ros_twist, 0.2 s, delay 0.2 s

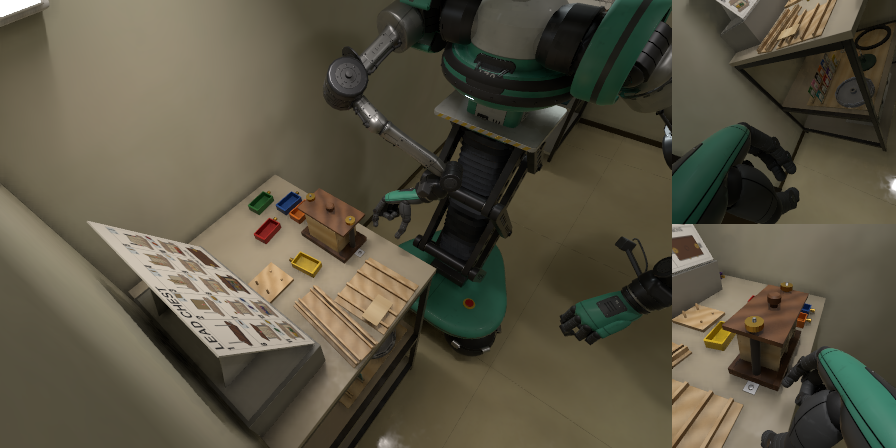R 363 -71 879, 51 3 -86, 6 -100 1, 35, tips 15 12 124, 15 81 125, 7 44 74, -10 40 67, -21 39 59. L 306 409 845, 0 0 -100, -80 60 0, 13, tips 15 -33 124, 24 -61 125, 7 -61 125, -10 -40 66, -21 -39 60. Base. Camera 862 297 1672, -41 -48 -78, -67 74 -9

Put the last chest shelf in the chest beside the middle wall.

right_twist: {linear: {x: 0.092, y: 0.106, z: -0.024}, angular: {x: 0.00, y: 0.00, z: 0.00}}
right_gripper: {position: 0.035}
right_thumb: {thumb_x: 0.000, thumb_y: 0.000, thumb_z: 0.000}
right_index: {index_x: 0.000, index_y: 0.000, index_z: 0.000}
right_middle: {middle_x: 0.000, middle_y: 0.000, middle_z: 0.000}
right_ring: {ring_x: 0.000, ring_y: 0.000, ring_z: 0.000}
right_little: {little_x: 0.000, little_y: 0.000, little_z: 0.000}
left_twist: {linear: {x: 0.000, y: 0.000, z: 0.000}, angular: {x: 0.00, y: 0.00, z: 0.00}}
left_gripper: {position: 0.013}
left_thumb: {thumb_x: 0.000, thumb_y: 0.000, thumb_z: 0.000}
left_index: {index_x: 0.000, index_y: 0.000, index_z: 0.000}
left_middle: {middle_x: 0.000, middle_y: 0.000, middle_z: 0.000}
left_ring: {ring_x: 0.000, ring_y: 0.000, ring_z: 0.000}
left_little: {little_x: 0.000, little_y: 0.000, little_z: 0.000}
cmd_vel: {linear: {x: 0.000, y: 0.000}, angular: {z: 0.00}}
